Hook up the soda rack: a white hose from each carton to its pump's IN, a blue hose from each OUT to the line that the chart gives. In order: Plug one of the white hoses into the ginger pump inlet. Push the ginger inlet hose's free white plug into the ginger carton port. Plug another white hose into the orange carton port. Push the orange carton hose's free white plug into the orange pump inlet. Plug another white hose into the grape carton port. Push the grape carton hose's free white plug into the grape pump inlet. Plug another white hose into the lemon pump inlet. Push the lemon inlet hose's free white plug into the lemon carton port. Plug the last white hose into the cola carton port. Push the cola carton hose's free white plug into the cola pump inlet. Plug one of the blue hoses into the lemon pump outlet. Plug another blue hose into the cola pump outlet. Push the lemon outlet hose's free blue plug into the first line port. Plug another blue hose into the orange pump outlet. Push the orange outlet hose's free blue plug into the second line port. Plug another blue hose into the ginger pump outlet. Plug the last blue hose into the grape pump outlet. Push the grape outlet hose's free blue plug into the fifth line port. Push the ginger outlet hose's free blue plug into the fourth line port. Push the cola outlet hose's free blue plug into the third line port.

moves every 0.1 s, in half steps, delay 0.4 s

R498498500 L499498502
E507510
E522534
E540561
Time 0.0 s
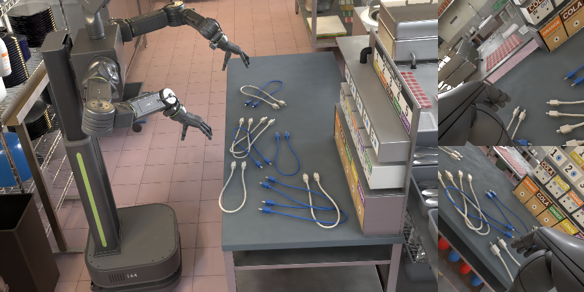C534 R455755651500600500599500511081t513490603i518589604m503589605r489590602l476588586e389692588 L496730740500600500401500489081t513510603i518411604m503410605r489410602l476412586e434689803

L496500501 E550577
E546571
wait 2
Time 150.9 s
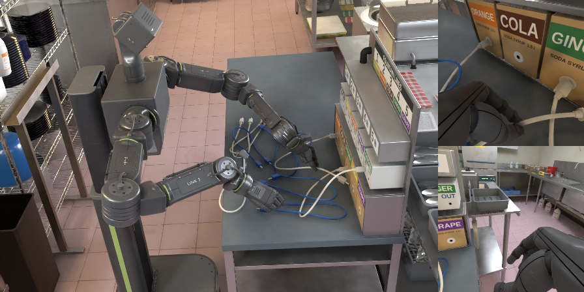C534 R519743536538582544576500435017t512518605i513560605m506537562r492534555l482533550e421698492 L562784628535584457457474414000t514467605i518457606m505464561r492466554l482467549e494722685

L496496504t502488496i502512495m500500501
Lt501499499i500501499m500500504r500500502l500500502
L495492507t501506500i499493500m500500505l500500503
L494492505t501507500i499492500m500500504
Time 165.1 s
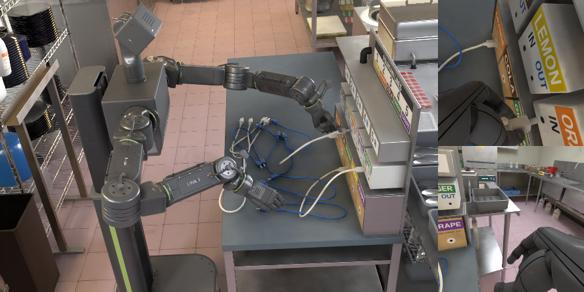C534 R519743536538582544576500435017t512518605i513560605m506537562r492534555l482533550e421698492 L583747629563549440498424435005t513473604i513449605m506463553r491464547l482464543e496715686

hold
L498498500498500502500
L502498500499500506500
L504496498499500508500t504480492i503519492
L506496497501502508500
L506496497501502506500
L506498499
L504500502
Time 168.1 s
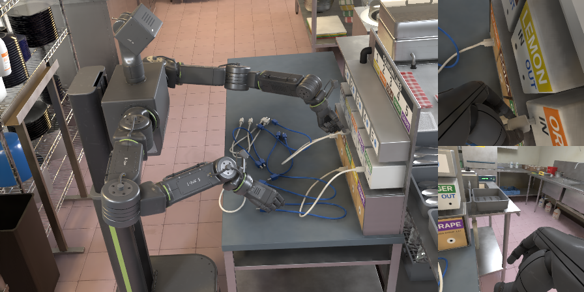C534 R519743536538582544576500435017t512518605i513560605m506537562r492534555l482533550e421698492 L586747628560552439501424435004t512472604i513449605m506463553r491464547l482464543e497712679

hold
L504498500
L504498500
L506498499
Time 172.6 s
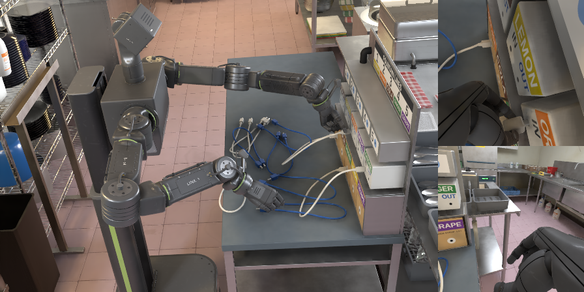C534 R519742536538582544576500435017t512518605i513560605m506537562r492534555l482533550e422698492 L588746628559553439502424435002t506470602i513448606m506463553r491464547l482464543e497711676

L500500498497498494500t510477490i506529485
L502498496497496490500t510481492i505526488
L500500496494496485500t508483494i504523490
L498502496494496485500t508485495i504521491
L498502496495496489500t507487496i503519492
Lt506488496i502518493
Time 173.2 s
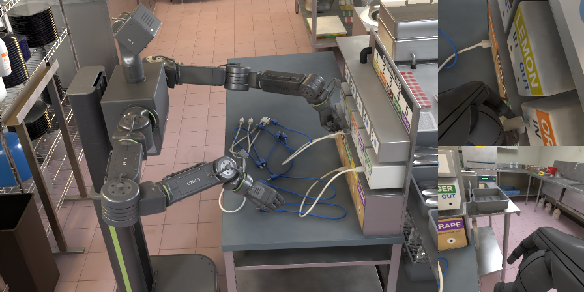C534 R519743536538582544576500435017t512518605i513560605m506537562r492534555l482533550e421698492 L588747628560552440502424435002t507470603i513448605m506463553r491464547l482464543e497711676

Li503517494
Lt506488496i503516494
Lt505488497
L500498498i502516495
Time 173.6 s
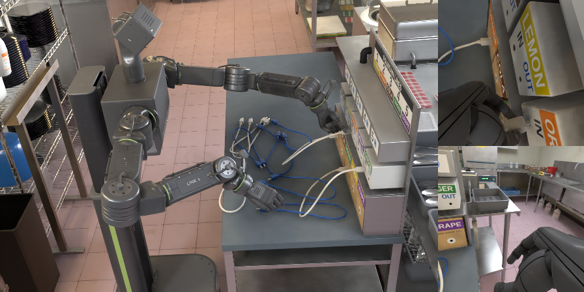C534 R519743536538582544576500435017t512518605i513560605m506537562r492534555l482533550e421698492 L588747628565547440498422437004t508472603i513448605m506463553r491464547l482464543e497714680

Lt505489497i502515495
hold
L500498498500500498500
L500498498495494494500t504489497
L498500500491488489500
L498500498486484485500
L498500498484480484500e488546501
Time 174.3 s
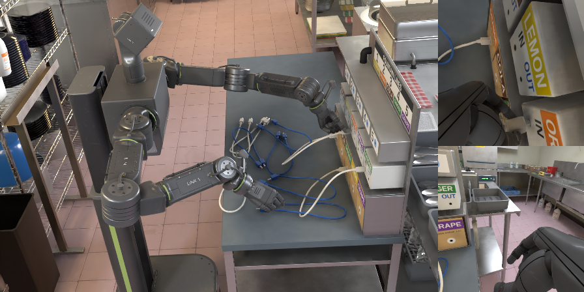C534 R519743536538582544576500435017t512518605i513560605m506537562r492534555l482533550e421698492 L588747628566546440498422438004t508472603i513448606m506463553r491464547l482464543e496714681

L498500496482480484500e480570482
L500500496482478484500t505488497e472588463
L498500496482476484500e468588451
L498502498482474484500e465584442
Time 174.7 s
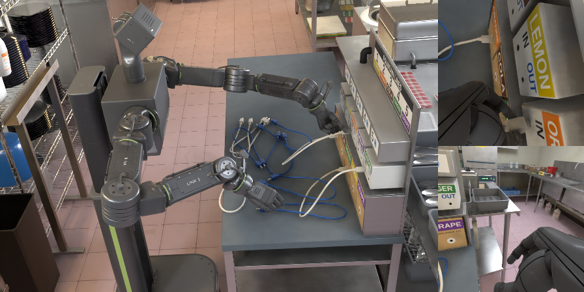C534 R519743536538582544576500435017t512518605i513560605m506537562r492534555l482533550e421698492 L588747628570541442498420440004t508472603i513448606m506463553r491464547l482464543e496716683

L498500498482474486500e464574436
L498500498482474486500e464564430
L500502498484474486500e463554426
L500502498484474486500e465544425
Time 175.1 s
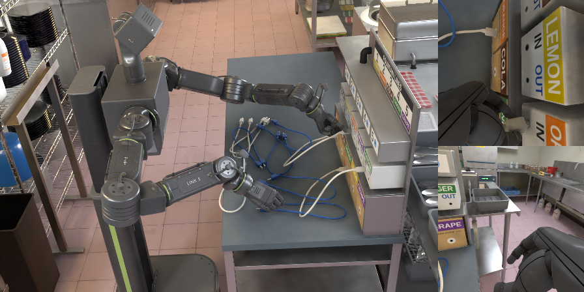C534 R519743536538582544576500435017t512518605i513560605m506537562r492534555l482533550e421698492 L588747628579530447497415447004t508472604i513448606m506463553r491464547l482464543e492728679

L500502498489480489500
hold
L500500500
hold
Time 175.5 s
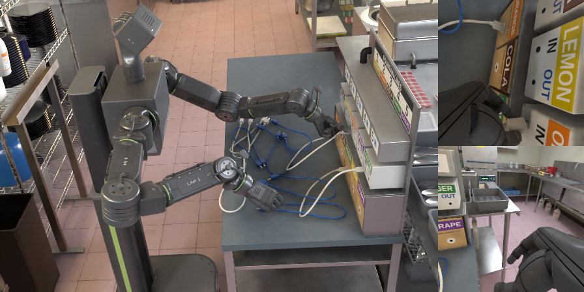C534 R519743536538582544576500435017t512518605i513560605m506537562r492534555l482533550e421698492 L588747628587520456498411455004t508472604i513448606m506463553r491464546l482464542e486739670

hold
hold
hold
hold
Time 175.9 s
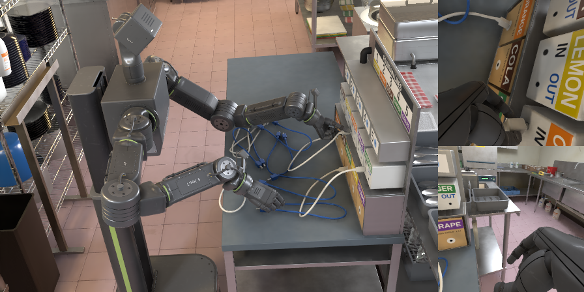C534 R519743536538582544576500435017t512518605i513560605m506537562r492534555l482533550e421698492 L588747628591515462498409459004t509472604i513448606m506463553r491464546l482464542e483742664

hold
hold
hold
hold
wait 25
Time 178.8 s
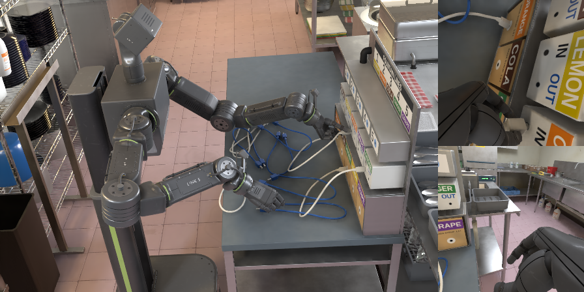C534 R519743536538582544576500435017t512518605i513560605m506537562r492534555l482533550e421698492 L588747628592514463498409459004t509472604i513448606m506463553r491464546l482464542e483743663

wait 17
L500496500500492496500e491502471
L500498498499486494500t506478491i504525489m500500501r500500501l500501501e484506451
L500498498499486494500t509466481i508536478
Lt509462477i508539473
Li508539473m500500499
Li509540473
hold
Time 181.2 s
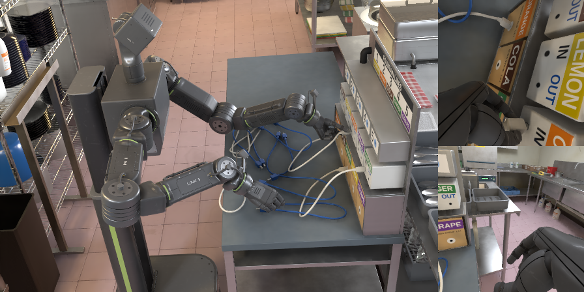C534 R519743536538582544576500435017t512518605i513560605m506537562r492534555l482533550e421698492 L588747628593513466498409459003t509471604i514448606m506463553r491464547l482465543e482743660

hold
L502498502500506502500
L502498504500512504500
L506498503499516506500e512488519
L506498503499518506500
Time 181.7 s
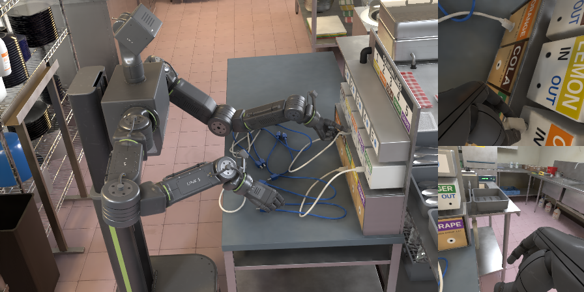C534 R519743536538582544576500435017t512518605i513560605m506537562r492534555l482533550e421698492 L588747628594512468498409459002t508470603i513448605m506463553r491464547l482465543e481744657

L506498503
L506498503500508502500
hold
hold
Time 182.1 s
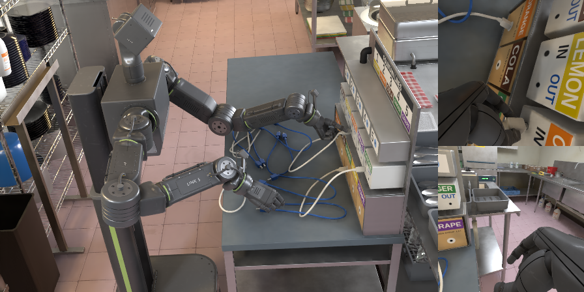C534 R519743536538582544576500435017t512518605i513560605m506537562r492534555l482533550e421698492 L588747628592515463498409459002t508470603i513448605m506463553r491464547l481465543e482743660

hold
L508496501e509490507
L510496501500500500500
hold
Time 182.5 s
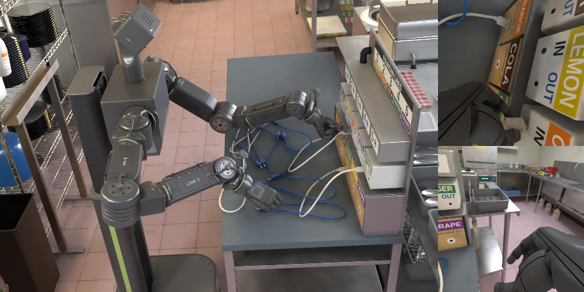C534 R519743536538582544576500435017t512518605i513560605m506537562r492534555l482533550e421698492 L588747628590516459498409459002t508470603i513448605m506463553r491464548l481465543e483742661

hold
hold
hold
hold
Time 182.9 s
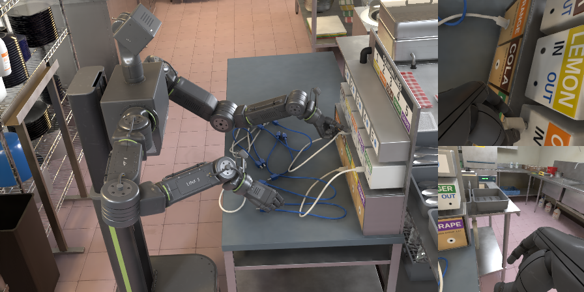C534 R519743536538582544576500435017t512518605i513560605m506537562r492534555l482533550e422698492 L588747628590517459498409459002t508469603i513447605m506463553r491464548l481465543e483742661

L512496503e509488509
L515496504
hold
L514496502
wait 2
